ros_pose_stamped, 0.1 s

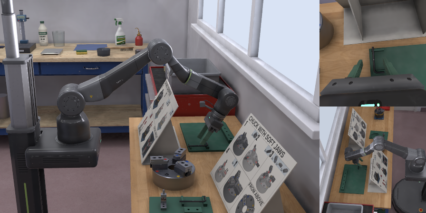R 638 -6 61, -50 -1 -87, -1 100 0, 60. Base. Camera 332 -1647 805, 6 94 -33, 100 -6 1
pose: {position: {x: 0.6383, y: -0.0057, z: 0.0608}, orientation: {x: 0.005, y: -0.966, z: 0.002, w: 0.257}}
gripper: {position: 0.0600}
base: {forward: 0.0000, left: 0.0000, turn_left: 0.000}

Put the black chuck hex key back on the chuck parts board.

pose: {position: {x: 0.6302, y: -0.0250, z: 0.1011}, orientation: {x: 0.005, y: -0.966, z: 0.001, w: 0.257}}
base: {forward: 0.0000, left: 0.0001, turn_left: 0.000}
